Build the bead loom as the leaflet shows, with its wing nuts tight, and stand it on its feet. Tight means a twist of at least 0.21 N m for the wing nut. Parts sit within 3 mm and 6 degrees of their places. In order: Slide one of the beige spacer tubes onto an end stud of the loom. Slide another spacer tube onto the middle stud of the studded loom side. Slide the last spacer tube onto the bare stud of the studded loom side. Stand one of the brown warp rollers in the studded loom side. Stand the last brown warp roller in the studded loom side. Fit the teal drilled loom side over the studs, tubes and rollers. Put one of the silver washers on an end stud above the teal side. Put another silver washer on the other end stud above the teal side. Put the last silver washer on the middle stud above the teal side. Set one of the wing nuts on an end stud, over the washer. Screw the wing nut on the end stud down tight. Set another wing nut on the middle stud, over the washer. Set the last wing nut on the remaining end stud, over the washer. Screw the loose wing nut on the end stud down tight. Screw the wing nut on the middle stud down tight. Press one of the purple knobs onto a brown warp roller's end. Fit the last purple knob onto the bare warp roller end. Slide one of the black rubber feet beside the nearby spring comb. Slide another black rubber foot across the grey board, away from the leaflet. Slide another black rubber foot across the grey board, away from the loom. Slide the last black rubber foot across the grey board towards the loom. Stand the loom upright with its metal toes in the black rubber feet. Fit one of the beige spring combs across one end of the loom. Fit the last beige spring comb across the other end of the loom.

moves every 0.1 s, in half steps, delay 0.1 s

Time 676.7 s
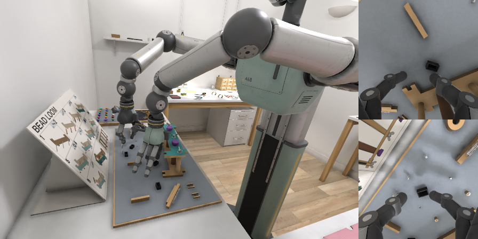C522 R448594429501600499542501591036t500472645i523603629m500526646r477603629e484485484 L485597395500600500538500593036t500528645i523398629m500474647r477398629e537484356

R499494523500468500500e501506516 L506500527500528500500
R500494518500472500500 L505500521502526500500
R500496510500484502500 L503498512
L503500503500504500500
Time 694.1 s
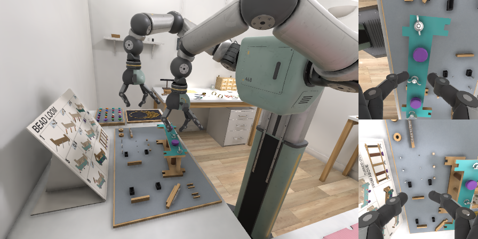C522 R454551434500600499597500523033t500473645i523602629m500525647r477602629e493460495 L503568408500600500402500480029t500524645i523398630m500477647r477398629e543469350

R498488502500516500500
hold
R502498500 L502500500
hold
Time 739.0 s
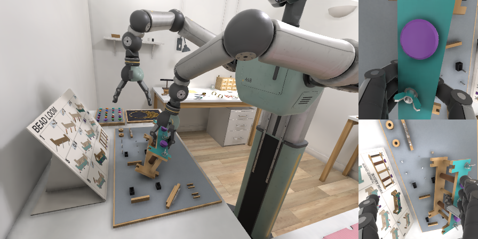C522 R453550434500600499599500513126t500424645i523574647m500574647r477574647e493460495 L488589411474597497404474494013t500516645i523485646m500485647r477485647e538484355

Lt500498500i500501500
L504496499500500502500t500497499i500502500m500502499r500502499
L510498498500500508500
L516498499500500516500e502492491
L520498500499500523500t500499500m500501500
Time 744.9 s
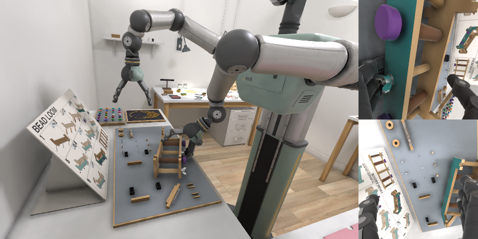C522 R453550434500600499599500513126t500424645i523574647m500574647r477574647e493459495 L502593412430572494429430495097t500558645i523443647m500443646r477442646e535493362

hold
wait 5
L510496500
L518496500
L521498502
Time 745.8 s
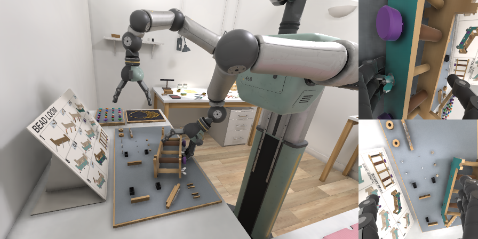C522 R453550434500600499599500513126t500424645i523574647m500574647r477574647e493459495 L503593412430572494429430495098t500558645i523443647m500443646r477442646e535493363

L521498502
L520498500
L520498500
L520498500
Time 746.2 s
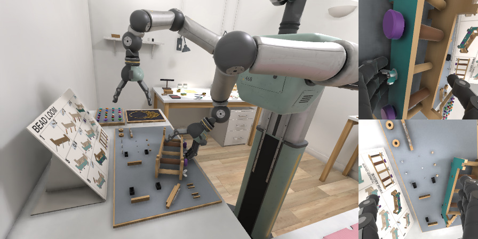C522 R453549435500600499599501513126t500424645i523574647m500574647r477574647e493459495 L507593412430572494429430495097t500558645i523443647m500443646r477443646e535494364

L520496500
L518494500e501488514
L518492500e500478520
L516488500e500474520
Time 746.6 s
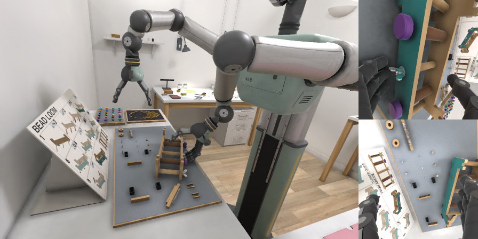C522 R453550434500600499599500513126t500424645i523574647m500574647r477574647e493460495 L510592412431572494428430495097t500558645i523443647m500443647r477443646e535492368

L512486499e501474516
L510492498
hold
L502496500
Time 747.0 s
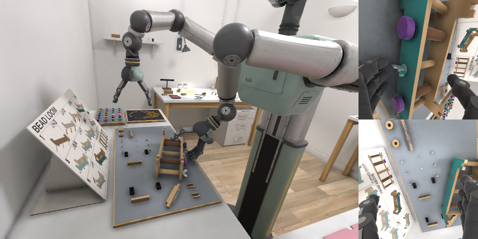C522 R453549435500600499599500513126t500424645i523574647m500574647r477574647e493460495 L512591412431572494428430495097t500558645i523443647m500443647r477443646e535488371

hold
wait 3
L504498501
hold
hold
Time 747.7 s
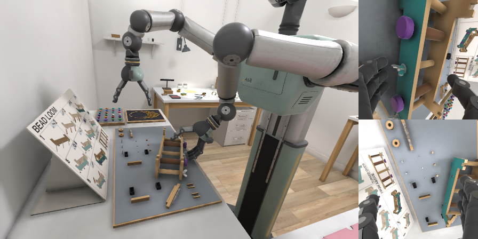C522 R453550434500600499599500513126t500424645i523574647m500574647r477574647e493460495 L512591412431572494428430495097t500558645i523443647m500443647r477443646e535488371

hold
L505486497
L507470492e505460497
L508456488500500498500e510434500
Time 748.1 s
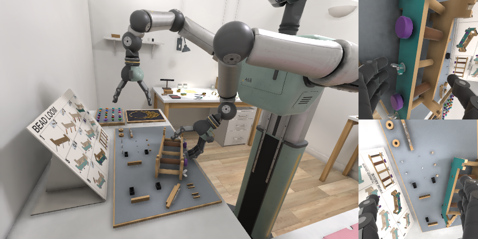C522 R453550434500600499599500513126t500424645i523574647m500574647r477574647e493460495 L512589412431572494428430495097t500558645i523443647m500443647r477443646e535487371

L509448486e512436481
L507448476500500492500e514458431
L504456460500502484500e520472387
L502466444501502477500e534474366
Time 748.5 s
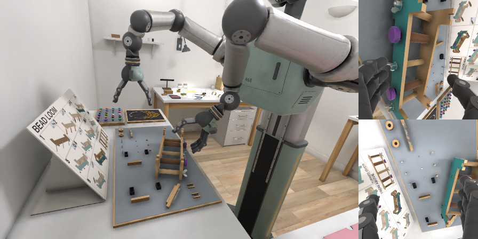C522 R453549435500600499599501513126t500424645i523574647m500574647r477574647e493460495 L513577407436576494424435496097t500558645i523443647m500443647r477443646e539474359

R505500497 L502474436502502473500
R515502495 L502476436502502471500
R526504490500502500500 L500476436502502471500
R543512482500504500500 L500478436502502471500
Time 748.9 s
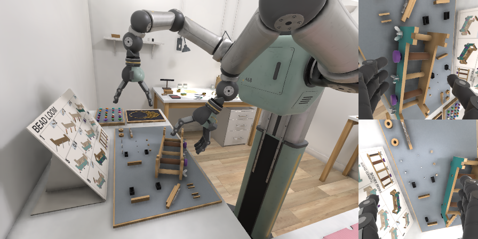C522 R455550433500600499599501513126t500424645i523574647m500574647r477574647e493460495 L514573394451587496413451496097t500558645i523443647m500443647r477443646e547470338

R556518474500506500500 L500478436502502471500
R561520470500506500500 L500482436502502471500
R563520470500506500500 L500488433502502473500
R563518470500506500500 L499496431501504475500
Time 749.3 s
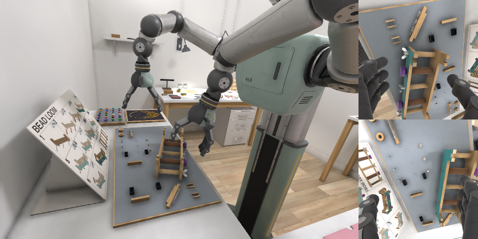C522 R468555427499600500600501508126t500424645i523574647m500574647r477574647e492462494 L514569379473596498404473497097t500558645i523443647m500443647r477443646e561468319

R565518471500506500500e495504479 L499504431499504478500
R565520471500506500500e495504477 L497510431500504480500
R563520470500506500500e494506473 L498512433500504482500
R561522468500506498500e493510469 L498510437500504482500
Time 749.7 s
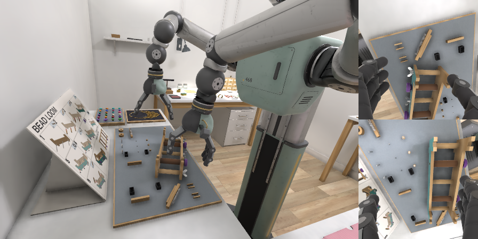C522 R480559422499600500600501504126t500424645i523574647m500574647r477574647e491463491 L514571365487599499401487500097t500558645i523443647m500443647r477443646e565469314

R563522470500506498500 L500510443500504484500e505500495
R561524472 L500506453499504488500
R555528472500504500500 L501504467500502490500
R546540478500504500500 L502502483
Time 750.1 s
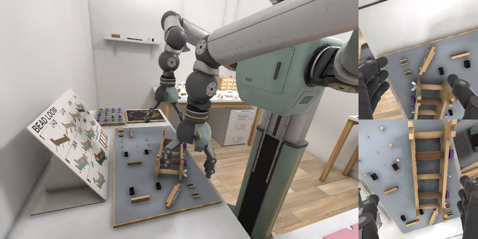C522 R493564415499600500600501500126t500424645i523574647m500574647r477574647e490464484 L513573354498600500400498503097t500558645i523443647m500443647r477443646e568470311

R537550480
R530556485
R522560489 L500498502
R513554495
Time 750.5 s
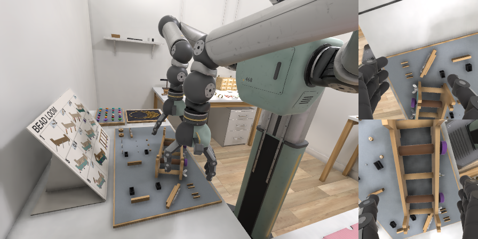C522 R500577410499600500600501499126t500424645i523574647m500574647r477574647e487473474 L513573352500600500400500503097t500558645i523443647m500443647r477443646e567470311

R510548498
R506540499
R504534499e497520488
R502532500e497518488
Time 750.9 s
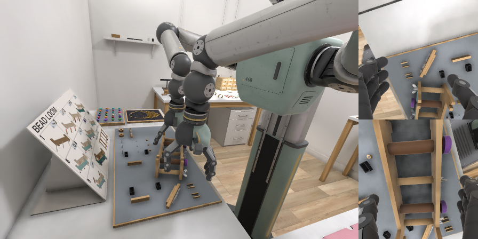C522 R502587410499600500600501499126t500424645i523574647m500574647r477574647e486479471 L513573352500600500400500503097t500558645i523443647m500443647r477443646e567470311

R502532500e498520490
R500526500
R500516502
hold
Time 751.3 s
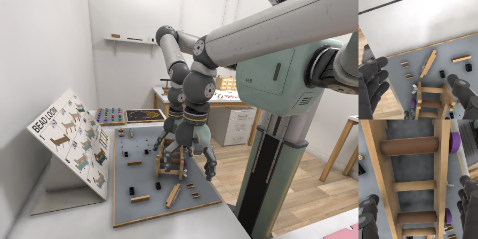C522 R501593409499600500600501499126t500424645i523574647m500574647r477574647e485482470 L513573352500600500400500503097t500558645i523443647m500443647r477443646e568470311

R502502502
hold
hold
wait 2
R500498502
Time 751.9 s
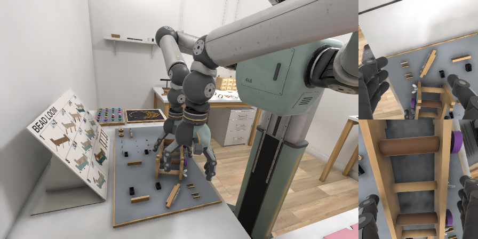C522 R501593410499600500600501499126t500424645i523574647m500574647r477574647e485482470 L513573352500600500400500503097t500558645i523443647m500443647r477443646e568470311

L500498502
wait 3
R500500502t500503500i500497500m500496500r500496500
R498500502t500507500i500493500m500493500r500493500
R497498503t500510500i500490500m500490500r500491500
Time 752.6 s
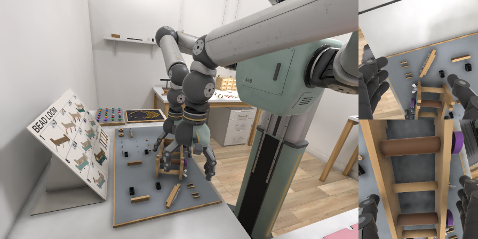C522 R501593410499600500600501499126t500426645i523572647m500571647r477571647e485482470 L513573352500600500400500503097t500558645i523443647m500443647r477443646e568470312

R495498503t500511500i500490500m500490500r500490500
Rt500509500i500490500m500490500r500490500
Rt500507500i500490500m500490500r500489500
Rt500506500i500490500m500489500r500489500
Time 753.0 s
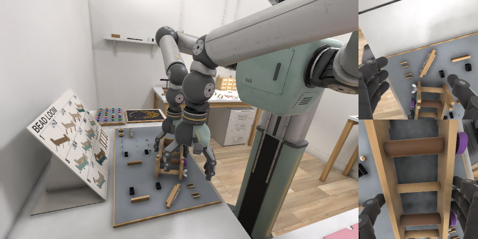C522 R500593410499600500600501499103t500438646i523559647m500559647r477559647e485482471 L513573352500600500400500503097t500558645i523443647m500443647r477443646e568470312

Rt500506500i500491500m500496500r500496500
Rt500507499i500496500m500495500r500496500
Rt500496500i500496500m500495500r500495500
Rt500496500
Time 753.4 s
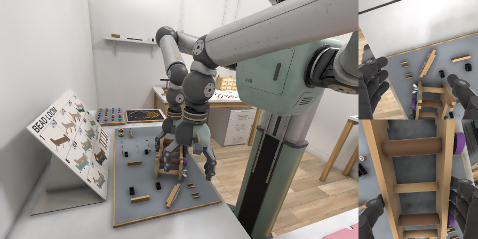C522 R500593410499600500600501499095t500441645i523554647m500554647r477554647e485482471 L513573352500600500400500503097t500558645i523443647m500443647r477443646e568470312

Rt500496500
Rt500508500i500499500m500499500r500499500
Rt500518500i500496500m500495500r500495500
Rt500527500i500491500m500490500r500490500
